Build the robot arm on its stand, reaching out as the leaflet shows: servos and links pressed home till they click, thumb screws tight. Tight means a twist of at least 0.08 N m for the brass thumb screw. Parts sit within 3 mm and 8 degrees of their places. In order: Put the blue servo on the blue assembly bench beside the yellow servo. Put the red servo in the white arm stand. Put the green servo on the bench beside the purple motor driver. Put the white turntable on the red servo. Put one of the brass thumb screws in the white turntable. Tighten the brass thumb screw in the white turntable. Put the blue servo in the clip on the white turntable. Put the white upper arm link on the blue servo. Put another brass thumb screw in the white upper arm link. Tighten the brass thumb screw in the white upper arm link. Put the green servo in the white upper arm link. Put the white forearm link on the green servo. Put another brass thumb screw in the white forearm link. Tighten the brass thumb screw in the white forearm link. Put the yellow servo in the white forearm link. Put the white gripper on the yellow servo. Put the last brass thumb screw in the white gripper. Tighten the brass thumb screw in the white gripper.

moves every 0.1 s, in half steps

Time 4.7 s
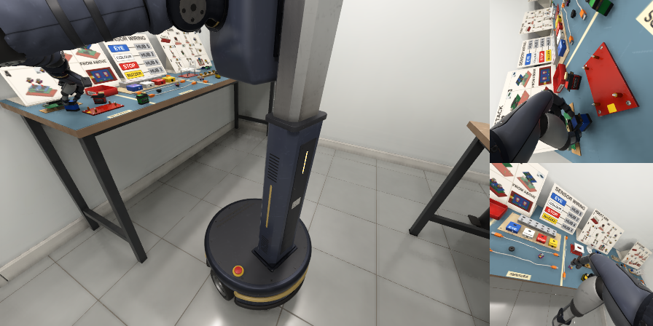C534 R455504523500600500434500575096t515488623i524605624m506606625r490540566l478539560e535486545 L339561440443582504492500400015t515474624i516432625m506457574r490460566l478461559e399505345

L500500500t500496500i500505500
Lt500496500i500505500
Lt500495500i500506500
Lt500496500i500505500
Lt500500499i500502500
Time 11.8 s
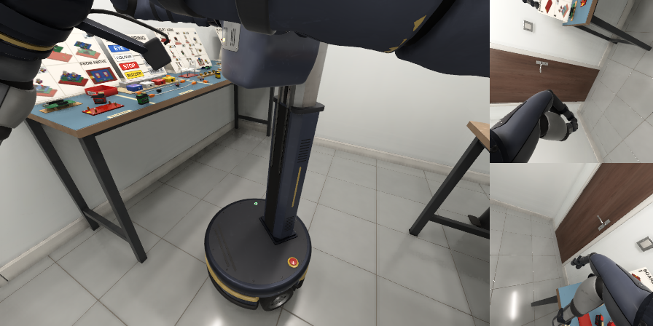C534 R396504382500600500409500458096t515488623i524605624m506606625r490540566l478539560e399486465 L441530285470582451585500448000t514458624i517449625m507455563r490457556l478459551e551498276

B500500581
B500500580
B500500578
B500500575
B500500573
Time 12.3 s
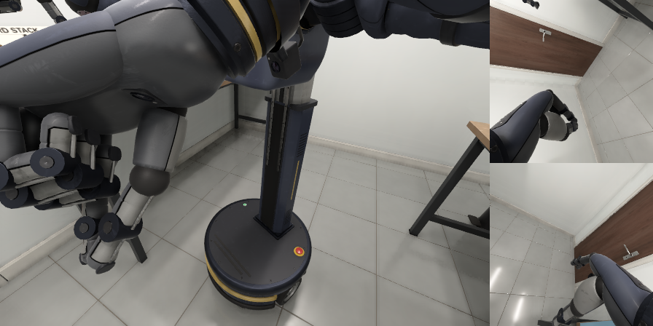C534 R410504350500600500424500435096t515488623i524605624m506606625r490540566l478539560e388486426 L479530268485582445596500473000t514458624i517449625m507455563r490457556l478459551e591498292

B500500570
B500500567
B500500563
B500500560
B500500556
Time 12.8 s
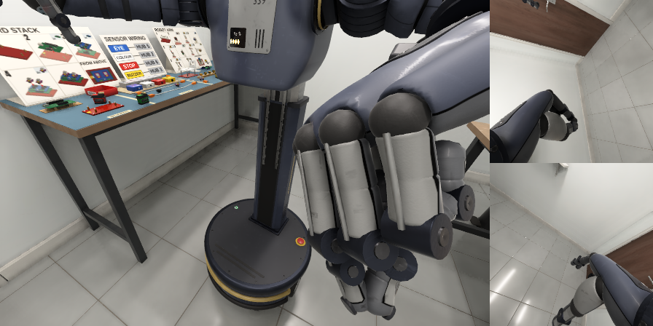C534 R430504323500600500443500418096t515488623i524605624m506606625r490540566l478539560e389486392 L518530263499582443600500499000t514458624i517449625m507455563r490457556l478459551e619498314

B500500552
R499500501 B500500547
B500500543
L497500500 B500500539
R499500501 B500500534
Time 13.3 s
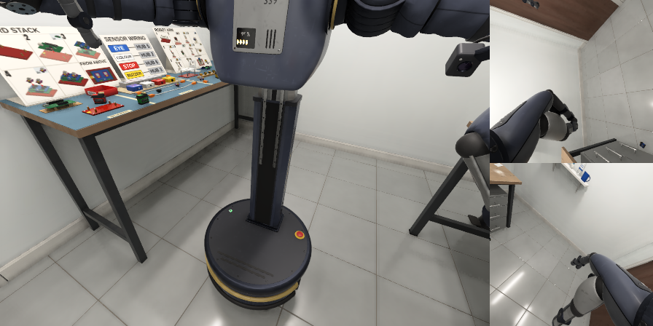C534 R448504308500600500460500408096t515488623i524605624m506606625r490540566l478539560e395486370 L546530265510582444598500518000t514458624i517449625m507455563r490457556l478459551e635498333

B500500529
B500500524
B500500519
B500500514
R499500501 L497498500 B500500509
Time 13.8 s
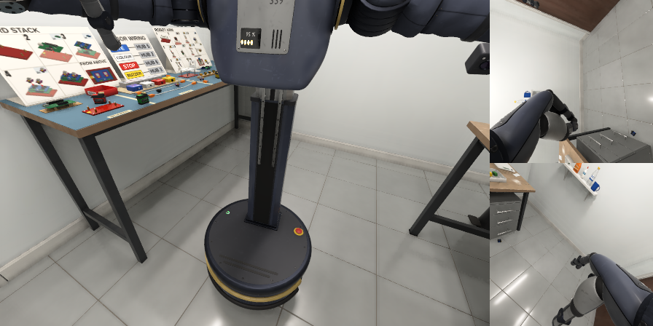C534 R459504301500600500469500405096t515488623i524605624m506606625r490540566l478539560e399486359 L561530268516582445596500528000t514458624i517449625m507455563r490457556l478459551e642498343

hold
hold
hold
hold
R504502501500500497500
